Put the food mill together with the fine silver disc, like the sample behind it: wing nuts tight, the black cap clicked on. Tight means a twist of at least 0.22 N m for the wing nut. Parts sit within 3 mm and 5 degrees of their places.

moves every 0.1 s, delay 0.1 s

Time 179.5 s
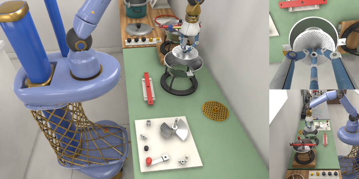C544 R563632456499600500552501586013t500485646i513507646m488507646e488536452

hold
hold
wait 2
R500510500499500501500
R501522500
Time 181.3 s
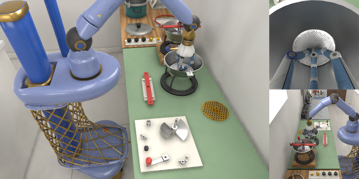C544 R563661456498600499552502586014t500484647i513507647m487507646e499547454

Rt500500501i499500500m501500500
Rt500499500i501500500m499500500
Rt500499500i501501500m499501500
Rt500498499i502501499m498501499
Rt500498499i502501499m498501499
Rt500491500i508505500m492505500
Rt500493500
Ri505503500
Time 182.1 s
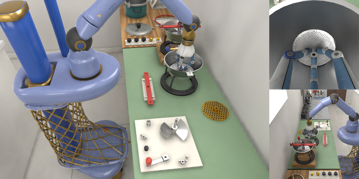C544 R563661456498600499552502586023t500480646i517509646m484509646e499547454

Ri502501500
hold
hold
R500494500
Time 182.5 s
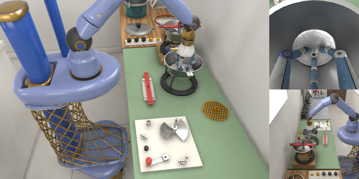C544 R563661456498600499552502586034t500475646i522512646m478513647e499547454

R500484500
R500473500
R500465501
R500460501e485486501
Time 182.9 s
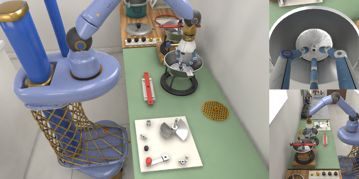C544 R563651456498600499552502586035t500475646i522512646m478513647e495543453

R500459499499501500500
R495463488500504496500
R488471468502509488500
R482480451503513479500
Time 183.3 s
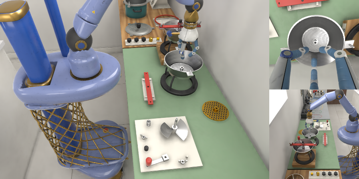C544 R562637453503600499555500583035t500475646i522512646m478513647e489537453

R479490444503517471500
R478497441502520469500
R479501440502521472500
R480504440502522480500
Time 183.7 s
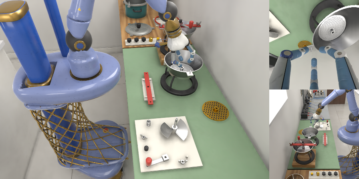C544 R553633426546589495569467564035t500475646i522512646m478513647e464523439

R482506439502523490500
R485509438504524500500
R488512438507523510500
R491515439510522519500
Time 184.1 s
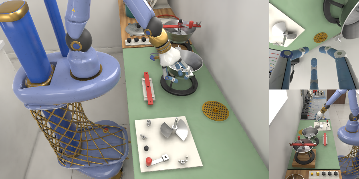C544 R547636404548586485583460539035t500475646i522512646m478513647e462522434

R494518440513521527500
R499523444514519528500
R505530451512516524500
R508531464509511516500
